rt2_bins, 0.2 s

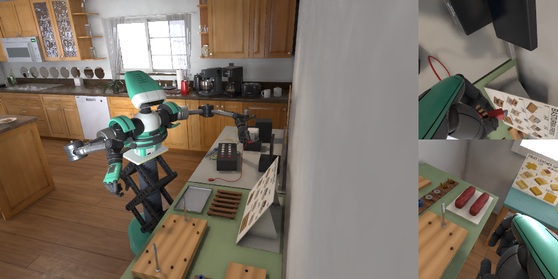R 517 -536 273, 31 14 -94, 42 -91 0, 11, tips 17 28 106, 17 66 108, 6 44 74, -10 40 66, -22 40 59. L 655 283 256, 64 -77 -3, -18 -18 97, 0, tips 15 -36 124, 16 -57 125, 7 -45 62, -10 -43 55, -22 -42 51. Base. Camera 1388 -1050 899, -57 73 -38, 79 61 -3

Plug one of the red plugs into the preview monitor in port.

0 128 128 128 128 128 128 225 128 128 128 128 128 128 128 128 128 128 128 128 128 128 128 123 151 95 117 140 147 255 128 128 128 128 128 128 128 128 128 128 128 128 128 128 128 128 128 128
